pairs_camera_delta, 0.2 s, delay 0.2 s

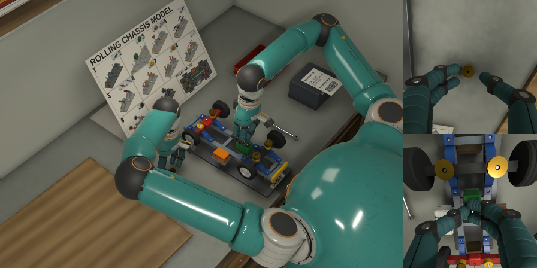R 128 14 1616, 1 67 74, -62 59 -52, 0, tips 0 -9 144, 12 4 143, -12 4 143. L -88 96 1641, 1 67 74, -49 65 -58, 29, tips 0 23 145, 12 -23 147, -12 -23 147. Base. Camera 1315, -1 -67 -74

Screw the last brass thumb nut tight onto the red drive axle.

R: position x=-1 y=+6 z=+4 rotation rx=-0.4 ry=+0.0 rz=-0.1 thumb thumb_x=+0 thumb_y=+5 thumb_z=-2 index index_x=+0 index_y=+2 index_z=+1 middle middle_x=+0 middle_y=+2 middle_z=+1 | L: position x=-1 y=+10 z=+11 rotation rx=+0.0 ry=+0.1 rz=+0.0 grip=-1 thumb thumb_x=+0 thumb_y=+0 thumb_z=+0 index index_x=+0 index_y=-1 index_z=+0 middle middle_x=+0 middle_y=+0 middle_z=-1 | base forward=+0 left=+0 turn_left=+0.0
